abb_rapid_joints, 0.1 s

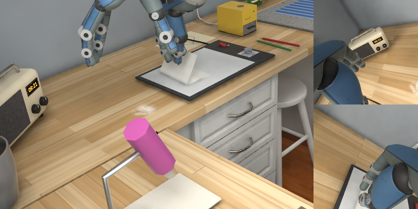R joints 138 -22 5 103 -56 -28 121, 721 -207 868, 0 -1 -100, 63 -78 0, 8, tips 27 60 197, 37 93 199, 7 95 199, -22 95 194. L joints 131 17 46 95 88 46 -102, 793 81 1012, 0 0 -100, -100 0 0, 154, tips 27 17 196, 37 -167 198, 7 -168 200, -22 -169 194. Torso joints 209. Camera 618 1021 1368, 13 -87 -47, -99 -8 -11
T_ROB_R: MoveAbsJ [137.6,-21.7,4.8,103.3,-55.8,-28.3,120.9], vmax, fine, tool0;
T_ROB_R: g_MoveTo 8.1;
T_ROB_R: Set_thumb [26.9,60.2,196.5];
T_ROB_R: Set_index [37.0,93.2,198.8];
T_ROB_R: Set_middle [7.1,95.2,198.8];
T_ROB_R: Set_ring [-21.9,94.9,193.9];
T_ROB_L: MoveAbsJ [130.9,16.6,45.8,95.3,88.2,46.4,-101.5], vmax, fine, tool0;
T_ROB_L: g_MoveTo 153.6;
T_ROB_L: Set_thumb [26.5,17.4,196.4];
T_ROB_L: Set_index [37.1,-167.2,198.4];
T_ROB_L: Set_middle [7.0,-167.8,199.5];
T_ROB_L: Set_ring [-22.0,-168.6,193.6];
Set_torso [208.8];

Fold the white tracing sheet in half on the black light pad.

T_ROB_R: MoveAbsJ [136.1,-21.4,5.1,102.9,-58.4,-28.4,123.7], vmax, fine, tool0;
T_ROB_R: g_MoveTo 11.8;
T_ROB_R: Set_thumb [26.5,55.1,198.4];
T_ROB_R: Set_index [37.0,94.3,200.1];
T_ROB_R: Set_middle [7.1,94.1,199.8];
T_ROB_R: Set_ring [-21.9,94.8,193.9];
T_ROB_L: MoveAbsJ [130.9,16.5,45.8,95.2,88.2,46.5,-101.6], vmax, fine, tool0;
T_ROB_L: Set_index [37.1,-167.1,198.5];
